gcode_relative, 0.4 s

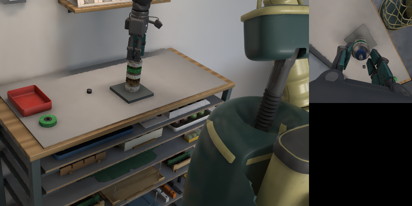R 671 67 183, 0 0 -100, -77 64 0, 50. Camera -475 658 756, 73 -45 -52, -46 -88 12

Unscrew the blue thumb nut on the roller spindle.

G91 G1 X-0.2 Y0.1 Z-0.3 A0.0 B0.0 C0.0 S6.8
